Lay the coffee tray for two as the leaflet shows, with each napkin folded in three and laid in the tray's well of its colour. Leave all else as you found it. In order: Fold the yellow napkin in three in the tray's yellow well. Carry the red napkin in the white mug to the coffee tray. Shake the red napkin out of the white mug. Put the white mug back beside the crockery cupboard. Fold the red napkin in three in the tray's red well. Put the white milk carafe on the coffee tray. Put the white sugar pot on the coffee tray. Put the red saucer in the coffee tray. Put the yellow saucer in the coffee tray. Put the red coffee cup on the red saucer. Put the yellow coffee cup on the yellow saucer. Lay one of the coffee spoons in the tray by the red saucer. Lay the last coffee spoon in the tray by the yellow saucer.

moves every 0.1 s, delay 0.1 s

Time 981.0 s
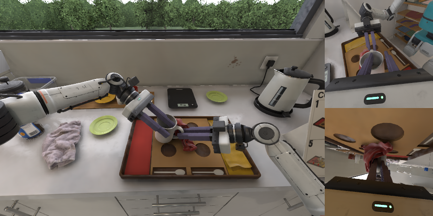C539 R518603331413539531467500406014e606603247 L510594327577553465460498408042e413548291 E497539

hold
L506494497498502496500
L506493496498502495500
L506493496498501494500
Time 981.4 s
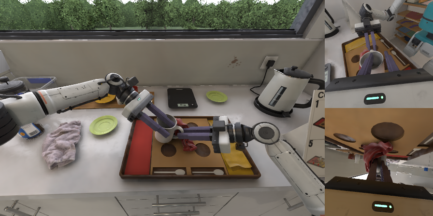C539 R518603331413539531466500406014e606603247 L510594327577553464459497409042e414548291 E497539

L506492496498501494500
hold
hold
L506492496499502495500
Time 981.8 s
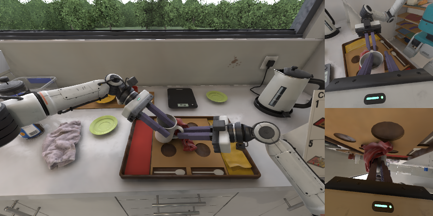C539 R518603331413539531467500406014e606602247 L510593327578551464460497409042e413549291 E497539

L506492495499502494500
L506491495
L506491495498502494500
hold
hold
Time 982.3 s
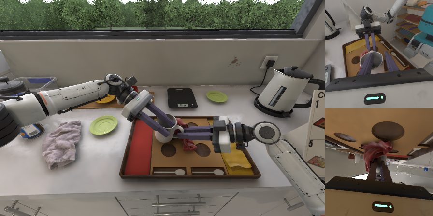C539 R518603331413539531466500406014e606603246 L511591326579548463459498409042e414549291 E497539

hold
hold
hold
hold
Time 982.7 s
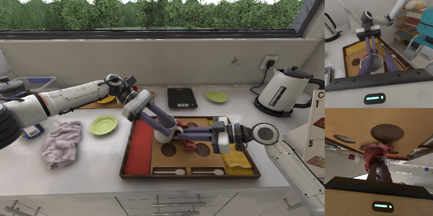C539 R518604331413539531466500406014e606603247 L511591326580547462458498409042e413550291 E497539

L502498499
L501496499
L499493500
L496491502
L495493503501498503500
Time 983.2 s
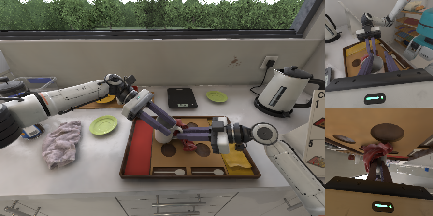C539 R517604331414540531466500406014e605603247 L511589326580546462458498409042e413549291 E497539

L497495503501496507500
L500499502502494510500
L502501502502493512500
L502501501502492513500
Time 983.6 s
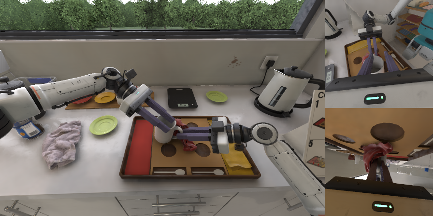C539 R517604331414540531466500406014e605603247 L510588328577556468465496407042e411542291 E497539

L501501501503492514500
L501501501503492514500
L501501501502492513500
L501501501502492513500
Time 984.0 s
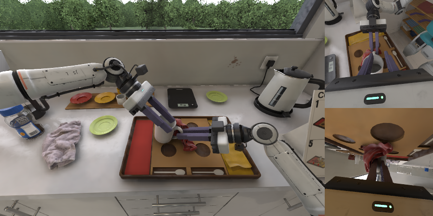C539 R517604331414540531466500406014e605603247 L511588328567572480478493403042e412531290 E497539

L501501501503492514500
L501500501503492514500
L501500500502493513500
L501500500502493513500
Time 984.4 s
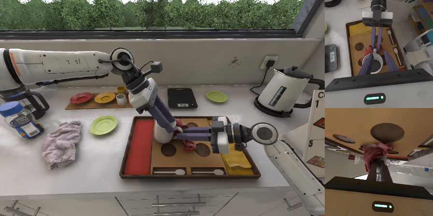C539 R518604331414540531466500406014e605603247 L511589329553585490491494401042e417520290 E497539

L500500501502492514500
L500500501503492514500
L500500501503492513500
L500499500502492513500
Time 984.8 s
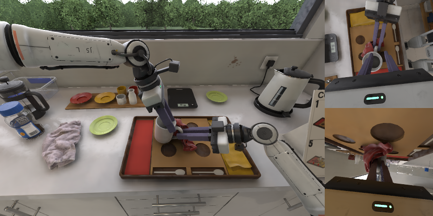C539 R517604331414540531466500406014e605603247 L511589329535594498504497400042e427510288 E497539

L499499500502492513500
L499499500503492513500
L500499500502493512500
L500499500501495509500
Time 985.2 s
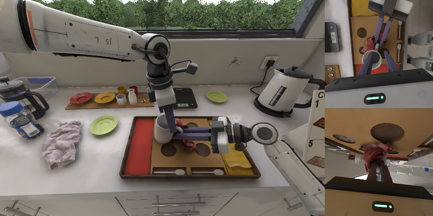C539 R517604331414540531466500406014e605603247 L511589329516599505516502401042e439503287 E497539

L500500499501497505500
R500499500 L500499500501499502500
hold
L500500500
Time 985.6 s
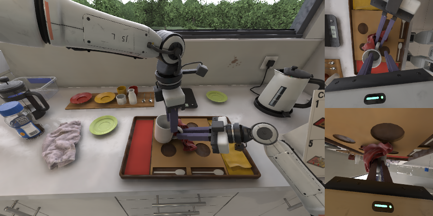C539 R517604331414540531466500406014e605603247 L511589329509599506520504402042e443502286 E497539

hold
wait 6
L500501500500499501500
L500501500500498502500
L501501499500497504500
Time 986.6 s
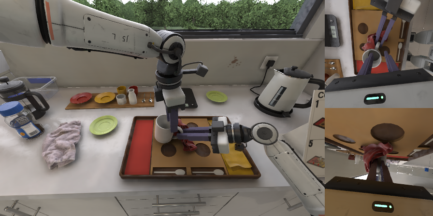C539 R518604331414540531466500406014e605603247 L511589329508599506521504402042e444502286 E497539

L502502499500496505500
L502503499500494506500
L502504499500494506500
L501506500500497505500
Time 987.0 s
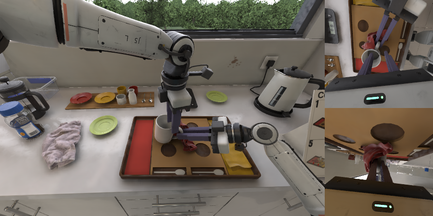C539 R518604331414540531466500406014e605603247 L511590329500600506528506404042e451502285 E497539

L501508501
L501508500500500501500
L501507500500500501500
L501505500500500501500
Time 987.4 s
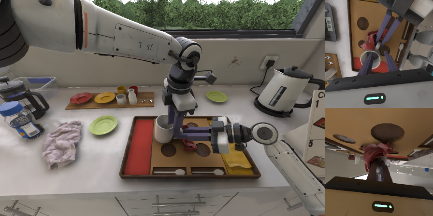C539 R517604331414540531466500406014e605603247 L512594329496600506529507405042e454504286 E497539

L500503500
hold
hold
hold
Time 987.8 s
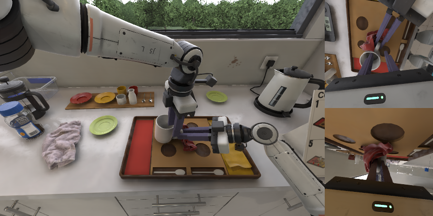C539 R518604331414540531466500406014e605603247 L512595329495600506529507405042e454505286 E497539

L501500500
L502500500
hold
L502500499
hold
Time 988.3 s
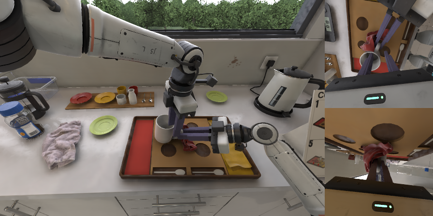C539 R518604331414540531466500406014e605603247 L512595329495600506529507405042e455505286 E497539

hold
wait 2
L502500499
L503500499
hold
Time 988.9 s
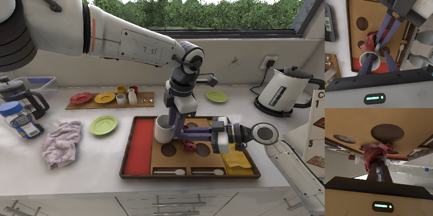C539 R518604331414540531466500406014e606603247 L513595329494600506529508405042e455505286 E497539

L503501499
hold
hold
hold
L502500498499502500500
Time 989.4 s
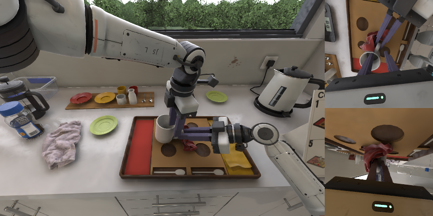C539 R518604331414540532466500406014e606603247 L513595329494600506529508405042e456505286 E497539

L502500497499504500500
L502500496499505499500
L502500496499505499500
L502501496499504499500
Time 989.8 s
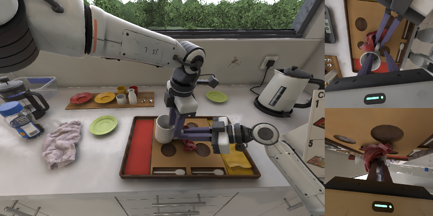C539 R518604331414540531466500406014e606603246 L512595329494600506524507403043e455505286 E497539

L503501497
hold
hold
L502500496499503499500
L502500495499505499500
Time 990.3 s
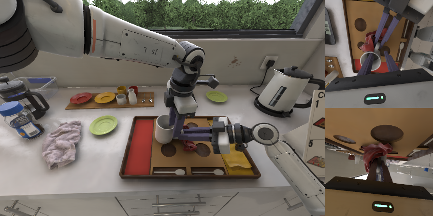C539 R518604331414540531466500406014e606603246 L512595329494600506523507403043e455505286 E497539

L502501495499505499500
L502501495499505499500
hold
L503500496498502499500
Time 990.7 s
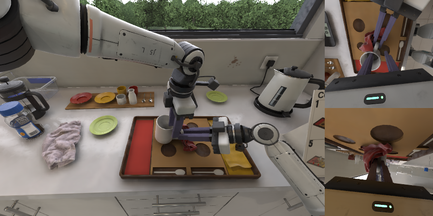C539 R518604331414540531466500406014e606603247 L512595328494600507517507402043e454505286 E497539

hold
hold
L503501496499503499500
L502501495499505499500
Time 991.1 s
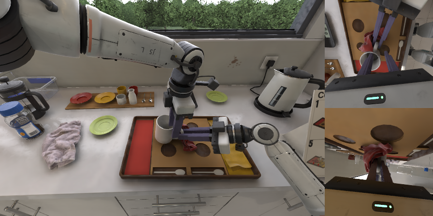C539 R518604331414540531466500406014e606603246 L512595328494600506516507402043e454505286 E497539

L501500494499506499500
L502500494499505499500
L502500495498504499500
hold
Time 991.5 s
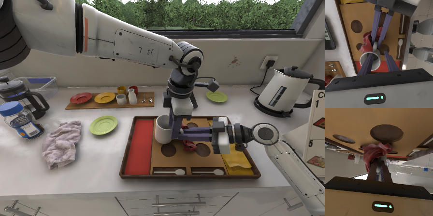C539 R518604331413539531467500406014e606603246 L511595327494600507510507401043e453505286 E497539

L503501496
hold
hold
L503501495499502500500
L502501494499504500500
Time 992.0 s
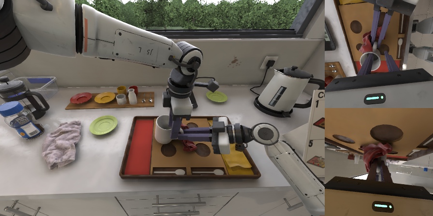C539 R518604331413539531467500406014e606603246 L511595327494600506509507401043e453505286 E497539

L502500494498505499500
L501500494498506499500
L502501494498505499500
hold
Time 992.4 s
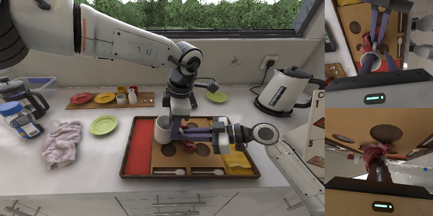C539 R518604330413539530468501405014e606603247 L511595327494600507503507400043e452505287 E497539

L503501494
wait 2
L503501493498502499500
L502501493498504500500
L501500493497506500500
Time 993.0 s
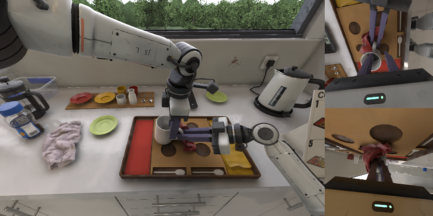C539 R518604330413539530468501405014e606603246 L510595327495600507502507400043e451504287 E497539

L501500492497506499500
L502501492498505499500
hold
hold
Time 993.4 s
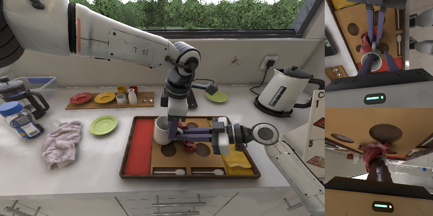C539 R517604330413539529468501405014e606603246 L510595326495600507496507400044e450504287 E497539

hold
L502501492497503500500e501499499
L501501491497505500500
L501501491497506499500
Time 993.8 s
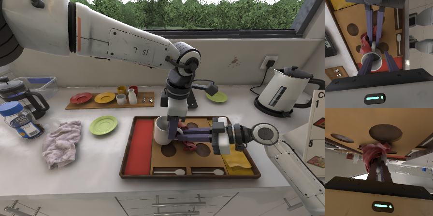C539 R517604330413539529469501405014e606603246 L510595326494600507493506400044e451504286 E497539

L500500491497506499500
hold
hold
hold
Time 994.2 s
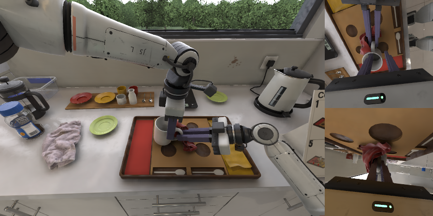C539 R517604330413539529469501405014e606603247 L509595326495600507489506401044e449504286 E497539

L502501491497503500500
L501501490497505500500
L501501490497506500500
L501501490497506500500
L501501490497505500500
